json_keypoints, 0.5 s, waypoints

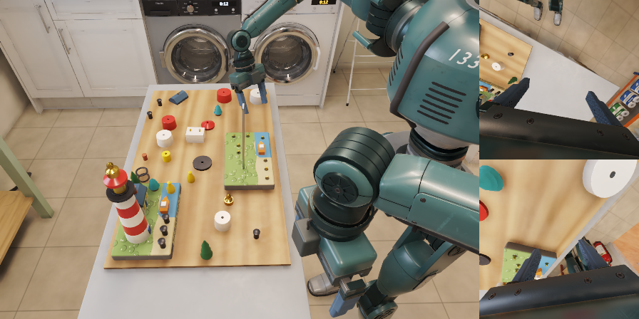R 303 -422 933, -16 33 -93, -91 -42 1, 74. L 420 240 1149, 0 0 -100, 0 100 0, 110. Base. Camera 582 422 1595, -18 -67 -72, -96 27 -1
{"right": {"points": [322.8, -461.7, 1044.4, 345.8, -401.9, 932.6, 261.0, -441.2, 933.3]}, "left": {"points": [420.0, 240.2, 1268.9, 420.0, 305.2, 1148.8, 420.2, 175.2, 1148.9]}, "base": [0.0, 0.0, 0.000]}

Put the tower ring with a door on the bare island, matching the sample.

{"right": {"points": [334.0, -589.4, 1019.0, 300.0, -508.7, 924.6, 246.7, -585.5, 924.5]}, "left": {"points": [420.2, 240.2, 1268.8, 420.2, 305.2, 1148.8, 420.3, 175.2, 1148.8]}, "base": [-0.1, -0.1, 0.000]}
